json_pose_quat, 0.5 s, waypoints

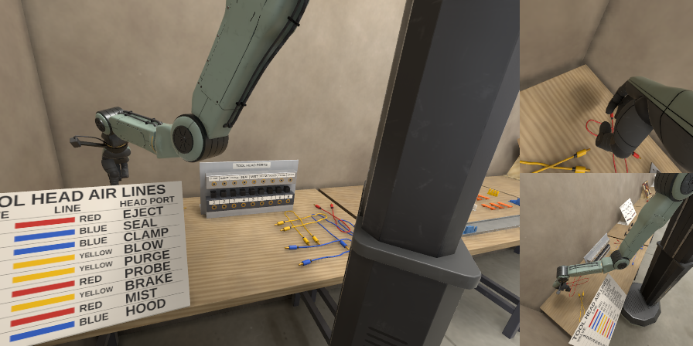R 714 -67 146, -11 7 -99, 86 -50 -13, 9, tips 22 36 128, 24 76 131, 8 52 90, -14 48 80. Base. Camera -59 386 491, 41 -85 -32, -89 -45 6
{"arm": {"position": [0.714, -0.067, 0.146], "rotation": [0.059, -0.865, -0.498, 0.031], "gripper": 0.009, "thumb": [0.022, 0.036, 0.128], "index": [0.024, 0.076, 0.131], "middle": [0.008, 0.052, 0.090], "ring": [-0.014, 0.048, 0.080]}, "base": [0.000, 0.000, 0.000]}

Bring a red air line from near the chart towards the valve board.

{"arm": {"position": [0.691, -0.121, 0.034], "rotation": [0.001, -0.818, -0.575, 0.001], "thumb": [0.022, 0.036, 0.129], "ring": [-0.014, 0.048, 0.079]}}
